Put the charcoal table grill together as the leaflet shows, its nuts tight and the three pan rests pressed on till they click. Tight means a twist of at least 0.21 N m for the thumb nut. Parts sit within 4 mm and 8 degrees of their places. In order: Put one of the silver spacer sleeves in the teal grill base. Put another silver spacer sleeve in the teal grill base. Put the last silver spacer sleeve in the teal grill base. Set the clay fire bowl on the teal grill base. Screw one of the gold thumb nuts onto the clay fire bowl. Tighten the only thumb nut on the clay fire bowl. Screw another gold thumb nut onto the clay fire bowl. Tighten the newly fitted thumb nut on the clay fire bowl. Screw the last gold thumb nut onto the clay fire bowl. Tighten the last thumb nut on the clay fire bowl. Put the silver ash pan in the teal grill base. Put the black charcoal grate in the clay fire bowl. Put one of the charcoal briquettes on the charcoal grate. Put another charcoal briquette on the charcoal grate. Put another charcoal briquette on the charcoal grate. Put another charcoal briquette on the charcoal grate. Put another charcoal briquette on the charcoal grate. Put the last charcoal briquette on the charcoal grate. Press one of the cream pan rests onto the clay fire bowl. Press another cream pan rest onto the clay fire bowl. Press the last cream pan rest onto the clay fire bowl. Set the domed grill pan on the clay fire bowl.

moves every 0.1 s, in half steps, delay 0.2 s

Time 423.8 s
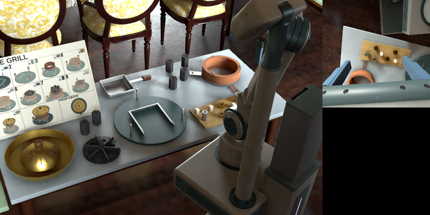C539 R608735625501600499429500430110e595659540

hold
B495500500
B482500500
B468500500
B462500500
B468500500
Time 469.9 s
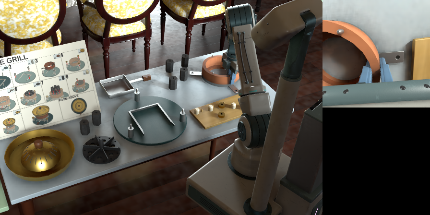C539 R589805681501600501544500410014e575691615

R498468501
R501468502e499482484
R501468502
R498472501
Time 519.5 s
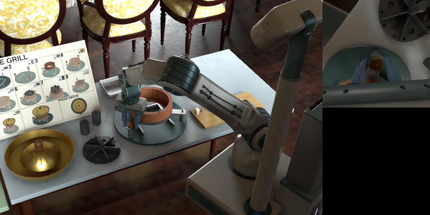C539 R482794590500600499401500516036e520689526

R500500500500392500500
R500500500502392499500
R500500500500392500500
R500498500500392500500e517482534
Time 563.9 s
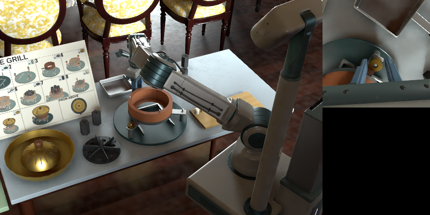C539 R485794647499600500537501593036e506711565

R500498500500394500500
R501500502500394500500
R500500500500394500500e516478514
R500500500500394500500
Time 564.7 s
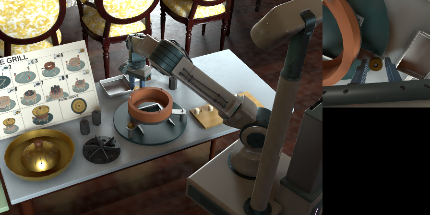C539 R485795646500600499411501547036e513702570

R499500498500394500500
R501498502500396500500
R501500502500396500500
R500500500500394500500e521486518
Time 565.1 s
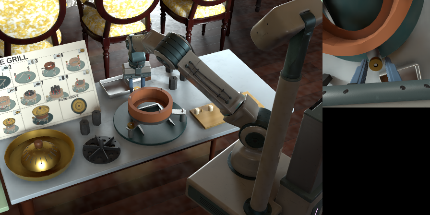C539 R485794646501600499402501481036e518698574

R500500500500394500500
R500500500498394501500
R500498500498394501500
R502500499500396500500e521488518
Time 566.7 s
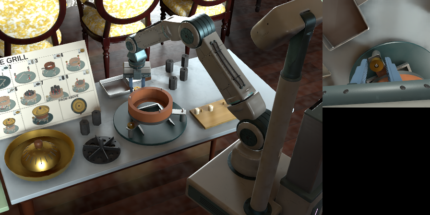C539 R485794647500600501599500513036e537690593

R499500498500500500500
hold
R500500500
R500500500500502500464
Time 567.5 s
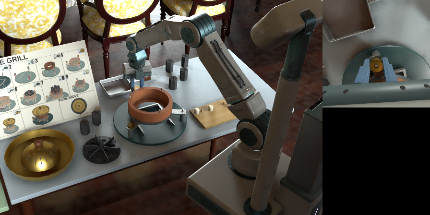C539 R485795647500600501597500526026e537690593

R500500500500544500500
R500500500500572500500
R500500500500592500500
R500500500500602500500
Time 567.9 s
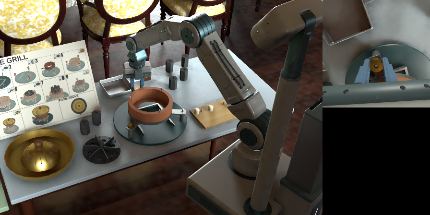C539 R485795647500600501599500512025e536690592

R500500500500606500500
R500500500500606500500
R500500500500606500500e471508473
R498500501499606498500
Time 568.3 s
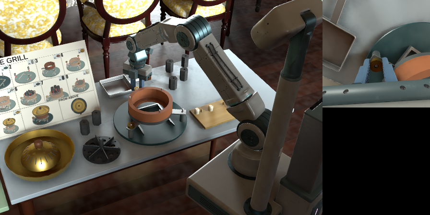C539 R486795647500600501584500445025e533690588

R498500501499606498500
R497500502500606500500
R497498502502604499500
R497500502502604499500e472516475
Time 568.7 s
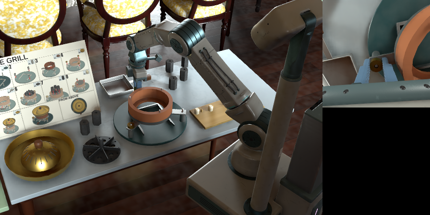C539 R486795646501600500522500403025e527692583

R497500502500606500500
R498500504500606500500
R498500504500606500500
R498500504502606499500e472520478
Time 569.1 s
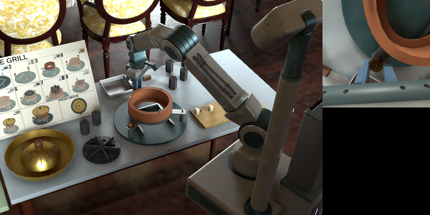C539 R486795646501600499449500414025e522694579

R498500504502606499500
R498500504502606499500
R498500504502606499500
R499500506502606499500e474526481
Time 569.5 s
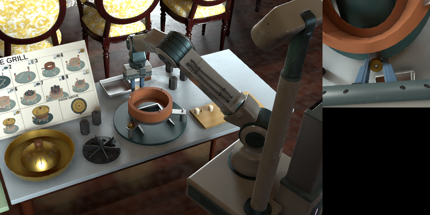C539 R485795645501600498404500473025e517698574

R500500504502606499500
R500500504502606499500
R500500504501606497500e478528483
R500500504501606497500
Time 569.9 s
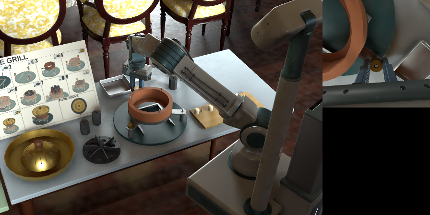C539 R485795645499600498412500547025e513702570

R502500503500606500500
R502500503500606500500e480528487
R502500503500606500500
R502500503501600497500
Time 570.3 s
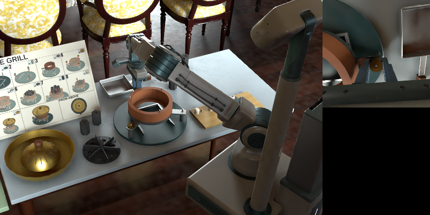C539 R485795646499600499469501595025e509707567

R502500503501588497500
R501500502500562500500
R501500502500530500500
hold
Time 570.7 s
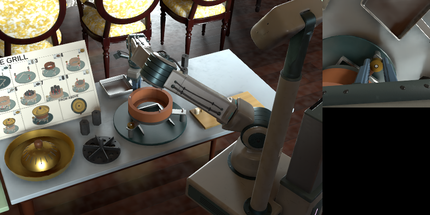C539 R485795646499600500538501592025e506712565

hold
R501500502500500500514
R501500502500500500511
hold
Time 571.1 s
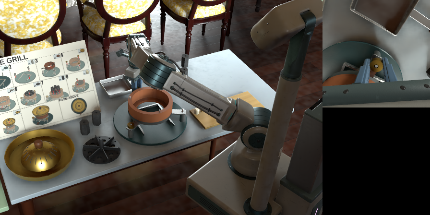C539 R485795646499600500550501587025e505712564

hold
R500500500500494500500
R500500500500470500500e502500499
R502500499500440500500
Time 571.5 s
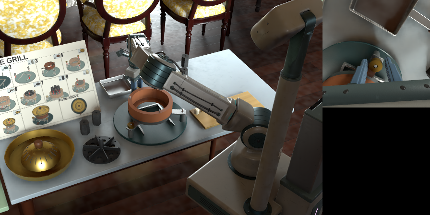C539 R485795647499600500550501586036e505712565

R502498499500416500500
R502498499500402500500
R500500500500396500500e514478510
R500500500500394500500
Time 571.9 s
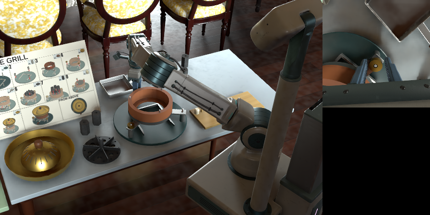C539 R485795646499600500515501599036e507710565

R500500500500394500500
R500500500500394500500
R501500502500394500500e518480517
R500500500498394501500
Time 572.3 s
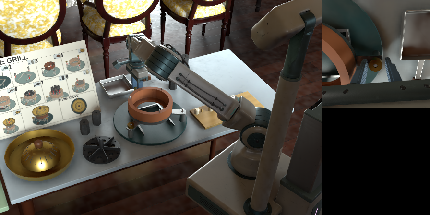C539 R485795646500600499443501582036e510705568

R500498500498396501500
R500498500500396500500
R500500500500394500500e519482514
R502500499500394500500
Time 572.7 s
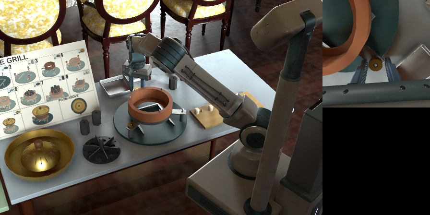C539 R485795646500600498402500520036e515700572

R502500499500394500500
R502500499500394500500
R500500500500394500500e522486519
R500500500498394501500
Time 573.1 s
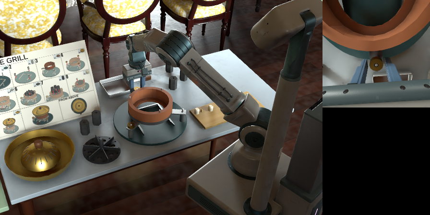C539 R485795646501600499416500446036e519696576

R498498501498394501500
R499498503500396500500
R500500500500396500500e521490518
R500500500500394500500
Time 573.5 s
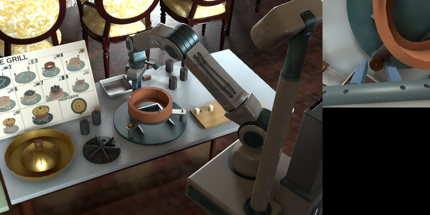C539 R485795646501600499477500403036e524693581

R500500500500394500500
R501500502500394500500
R500500500498394501500
R500500500498396501500e522494519
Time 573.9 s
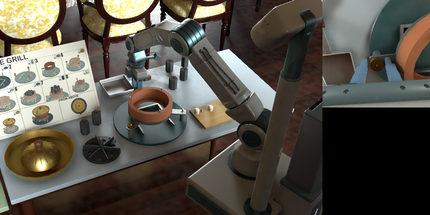C539 R485795647501600500550500413036e529692585

R500500500501396502500
R502500499501396502500
R502500499500406500500
R500500500500424500500
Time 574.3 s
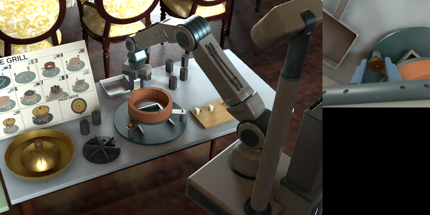C539 R485795647500600501596500472036e534690590

R499500498498456501500
R500500500498484501500
hold
R500500500
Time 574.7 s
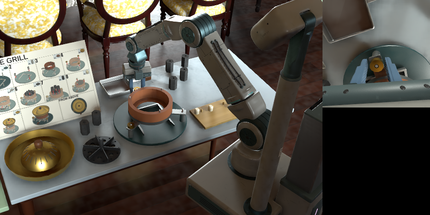C539 R485795647500600501597500525036e538690594

R502498499500500500464
hold
R500500500
hold
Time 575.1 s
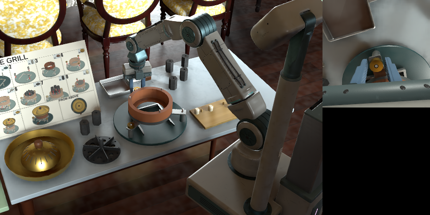C539 R485795647499600500596501526032e538690594

R500500500500506500500
R500500500500530500500
R500500500500560500500e481502481
R500500500502584499500
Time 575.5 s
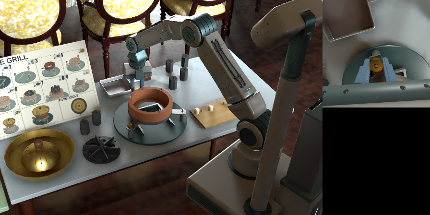C539 R485795647499600500597501525025e538690594

R500500500501598497500
R500500500499604498500
R500500500500606500500
R498500501500606500500
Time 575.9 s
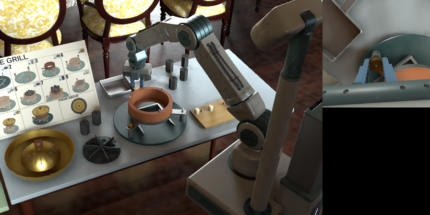C539 R485795647500600501596500471025e534690590

R498500501499606498500e470510474
R498500501499606498500
R497500502501604497500
R497500502502604499500
